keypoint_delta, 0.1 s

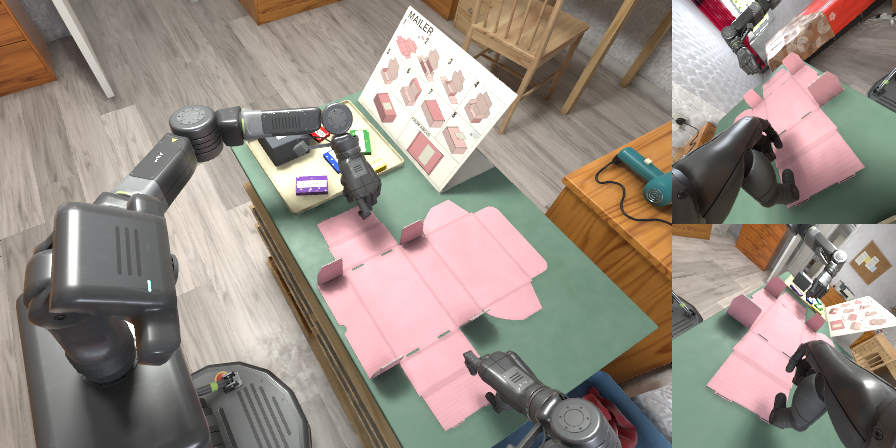R 271 816 176, -5 99 11, -48 -12 87, 20, tips 17 22 106, 17 71 107, 6 44 74, -10 40 66, -22 39 60. L 50 815 578, 6 99 -10, -48 11 87, 20, tips 17 -22 106, 17 -71 108, 7 -43 75, -10 -40 66, -22 -39 59. Base. Camera 876, 0 84 55, 100 0 0

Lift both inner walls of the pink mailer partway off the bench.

R496526467499501497495500505t500500500i500500500m500499500r500500500l500500500 L470525514497501503502500495t500500500i500500500m500500500r499500500l500500500
